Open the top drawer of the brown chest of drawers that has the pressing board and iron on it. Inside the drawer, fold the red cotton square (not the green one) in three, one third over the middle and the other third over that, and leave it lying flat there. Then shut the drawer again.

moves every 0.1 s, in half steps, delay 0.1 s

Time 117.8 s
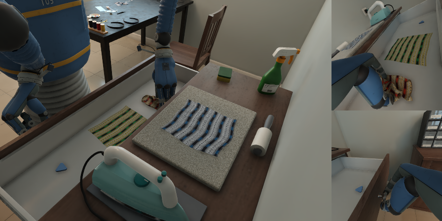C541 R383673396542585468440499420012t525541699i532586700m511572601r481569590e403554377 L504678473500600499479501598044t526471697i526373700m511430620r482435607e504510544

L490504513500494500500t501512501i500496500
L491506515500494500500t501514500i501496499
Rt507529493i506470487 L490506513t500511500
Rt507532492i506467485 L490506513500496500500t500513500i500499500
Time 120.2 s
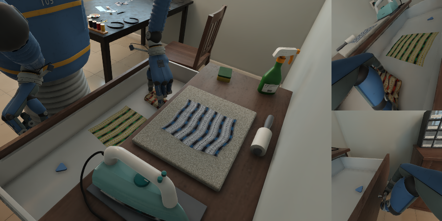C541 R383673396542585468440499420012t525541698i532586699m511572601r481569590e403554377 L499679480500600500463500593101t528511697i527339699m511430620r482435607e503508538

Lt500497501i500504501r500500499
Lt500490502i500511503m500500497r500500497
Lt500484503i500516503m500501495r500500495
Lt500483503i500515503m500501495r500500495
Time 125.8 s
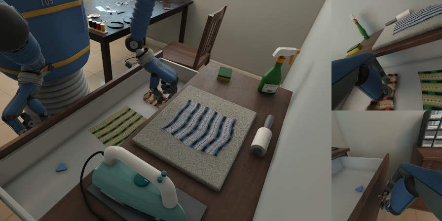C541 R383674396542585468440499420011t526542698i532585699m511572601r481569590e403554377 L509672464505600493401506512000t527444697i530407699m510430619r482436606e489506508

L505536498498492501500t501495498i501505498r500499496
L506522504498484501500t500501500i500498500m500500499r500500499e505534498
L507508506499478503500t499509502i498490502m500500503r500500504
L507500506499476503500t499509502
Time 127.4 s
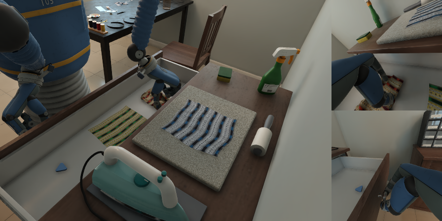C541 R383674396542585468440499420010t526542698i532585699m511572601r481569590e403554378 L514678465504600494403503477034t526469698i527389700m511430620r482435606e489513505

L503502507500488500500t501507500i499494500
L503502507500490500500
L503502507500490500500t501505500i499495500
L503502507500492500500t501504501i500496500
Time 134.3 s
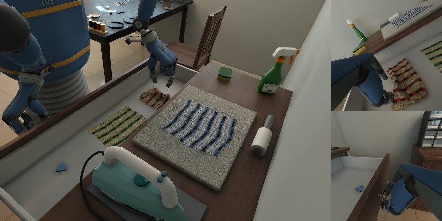C541 R383675396542585467440499420009t525544698i531584699m511573600r481569589e403555378 L505665499502600498412503547032t527465698i527385700m511430619r482435606e499497535

Rt504520495i504481492 L485494526502526499500
Rt504521495i504480492
Rt503519495i502482492
Rt503522495i502479491
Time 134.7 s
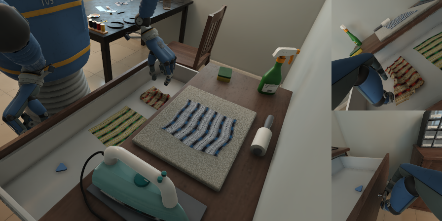C541 R383675396542585467440499420009t526544698i532584699m511573600r481569589e403555378 L503665503502600498419503558032t527465698i527385700m511430619r482435606e500496541

Rt503525493i503476489m500499501
Rt504527493i505475489 L498496501
Rt504525494i504476490
Rt504528493i505473488
Rt502530492i502471486
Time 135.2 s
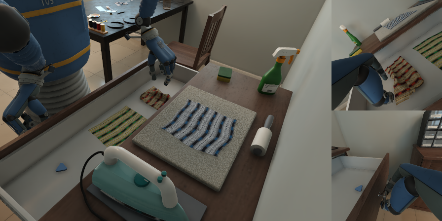C541 R383675397542585468440499420008t527544698i534584699m511572601r481569589e403555378 L503665503502600498419503559032t527465698i527385700m511430619r482435606e500496542

Rt505529492r500500501 L497496499
hold
Rt504529492
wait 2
L499498498500502500500t499506500i499494500
L502500495t499515500i499486500
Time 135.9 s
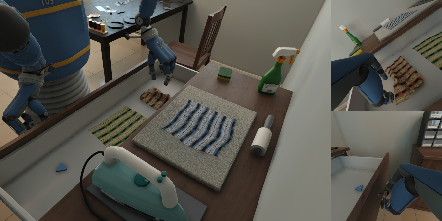C541 R383675397542585468440499420007t526545698i533584699m511572601r481569590e403555378 L503665503502600498419503559032t527465698i527385700m511430619r482435606e500495541

L504504494t500522500i500478500
L505506491500502500500t500526500i500475500
L507508490t500523500i500478500
L507508490501502502500
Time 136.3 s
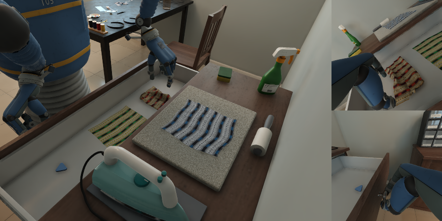C541 R383675397542585468440499420007t526545698i533584699m511572601r481569590e403555378 L504665502502600498420502559065t526487698i527362700m511430619r482435606e500496541

L507508490
L507508490501502502500
L508508488500502500500
L508508488
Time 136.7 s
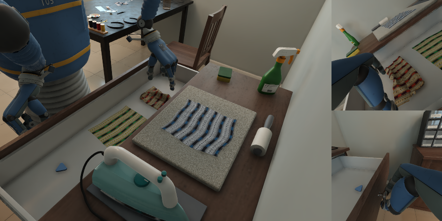C541 R383675397542585468440499420007t526545698i533584699m511572601r481569590e403555378 L505667500501600499420501560086t526501698i526349700m511430619r482435606e500497540

L506508489502504499500
L507508490
L509508490
L509508490500502500500
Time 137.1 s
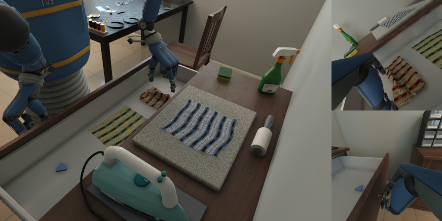C541 R383675397542585468440499420007t526545698i533584699m511572601r481569590e403555378 L506669499501600500421501561086t526501698i526349700m511430619r482435606e500498538

L507508490
L507508490
L506506493500502500500
L504504494
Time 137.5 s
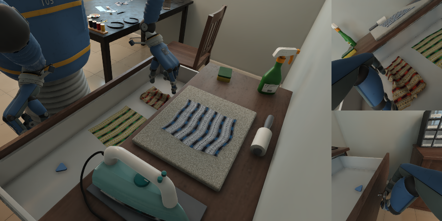C541 R383675397542585468440499420007t526545698i533584699m511572601r481569590e403555378 L508671497500600500422500562086t526501698i526349700m511430619r482435606e500499538

L504502494
L502504495
L500514496
L498524496
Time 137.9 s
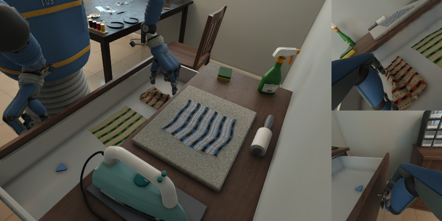C541 R383675397542585468440499420007t526545698i533584699m511572601r481569590e403555378 L509672496500600500422500563086t526501698i526349700m511430619r482435606e500500537

L497534497
L497536497t500502500i500498500
L500526500
L504512500499496498500t500504500i500496500
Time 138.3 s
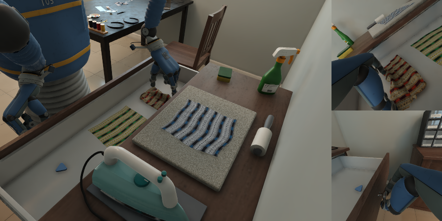C541 R383675397542585468440499420007t526545698i533584699m511572601r481569590e403555378 L509677496500600500422500563087t526502698i526349700m511430619r482435606e501505536

L505504502
L508498503500494500500t500504500i500496500
L509500505500494500500
L509498505500492500500t500505500i500496500
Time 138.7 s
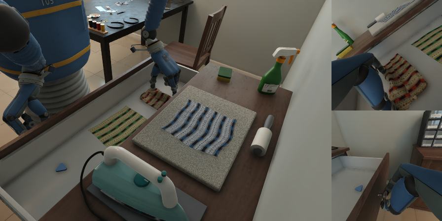C541 R383675397542585468440499420007t526545698i533584699m511572601r481569590e403555378 L510678496500600500421500561093t526506698i526344700m511430619r482435606e502507535

L509498505t501504500
L509498505499494498500t501506499i501496499
L510498502499494498500i501497499
L509498505500494500500t501505498i501494498
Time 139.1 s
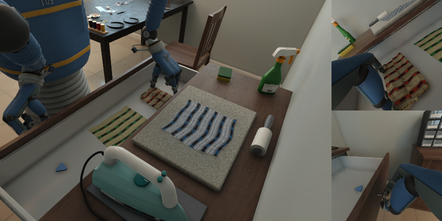C541 R383675397542585468440499420007t526545698i533584699m511572601r481569590e403555378 L511678496500600500419500559101t527512698i526340700m511430619r482435606e502507535

L508498503500494500500t500504499i500492498
L509498505500494500500t500504499i500491497
L510498502500494500500t500501500i500492497
L508498503t500499501i500498500
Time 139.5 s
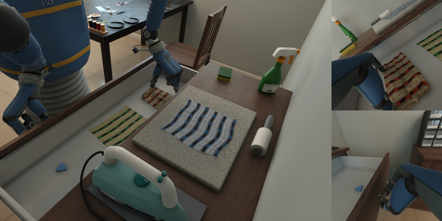C541 R383675397542585468440499420007t526545698i533584699m511572601r481569590e403555378 L513679497500600499417500556110t527518696i527335698m511430619r482435606e502507536

L505496502500496500500i500502501
hold
L501496502
hold
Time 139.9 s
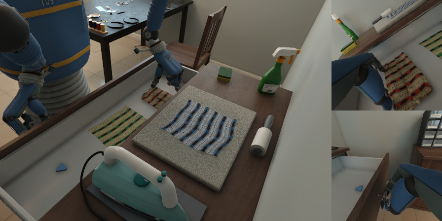C541 R383675397542585468440499420007t526545698i533584699m511572601r481569590e403555378 L514679497500600499416500554110t527517696i527334698m511430619r482435606e502507536

hold
L498488501
L498478501t499493502i499504501
L496468502t499486502i499511502
L496466502e495474502
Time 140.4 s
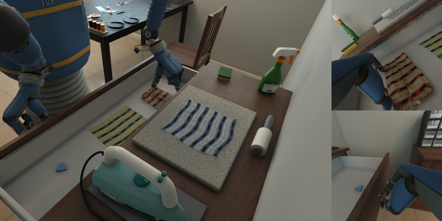C541 R383675397542585468440499420007t526545698i533584699m511572601r481569590e403555378 L514677497500600499416500554104t527513697i527337699m511430619r482435606e502506536

L493472503i500514500e495480504
L489482505502502499500i500511500e499490507
L485490507i500510500e500498504
L485494507500502500500t500512498i500512500e501502502
